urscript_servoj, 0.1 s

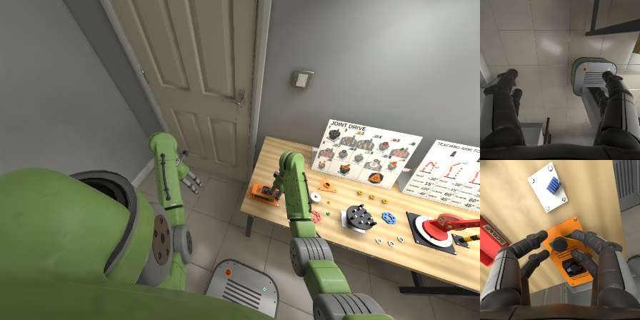R joints -21 13 24 69 131 133 -4, 520 -25 60, 0 0 -100, -91 41 0, 36, tips 19 -26 147, 18 26 146, -18 26 146, -18 -26 147. L joints 36 -40 89 65 61 -149 115, 355 394 165, 0 0 -100, 0 -100 0, 126, tips 18 74 147, 18 -74 147, -18 -74 147, -18 74 147. Torso joints 738. Base. Camera 104 28 798, 58 22 -79, 35 -94 0
servoj([-0.3714, 0.2217, 0.4198, 1.1978, 2.2866, 2.3263, -0.0676]) # right
rq_move(182) # right
set_thumb([0.019, -0.026, 0.147]) # right
set_index([0.018, 0.026, 0.146]) # right
set_middle([-0.018, 0.026, 0.146]) # right
set_ring([-0.018, -0.026, 0.147]) # right
servoj([0.6211, -0.7029, 1.5483, 1.1300, 1.0658, -2.6024, 2.0150]) # left
rq_move(0) # left
set_thumb([0.018, 0.074, 0.147]) # left
set_index([0.018, -0.074, 0.147]) # left
set_middle([-0.018, -0.074, 0.147]) # left
set_ring([-0.018, 0.074, 0.147]) # left
set_torso([0.738])
set_base([0.000, 0.000, 0.0000])

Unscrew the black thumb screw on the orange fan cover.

servoj([-0.3723, 0.2413, 0.3699, 1.2393, 2.2728, 2.3458, 0.3822]) # right
rq_move(181) # right
set_ring([-0.018, -0.026, 0.146]) # right
set_base([0.000, 0.000, -0.0003])
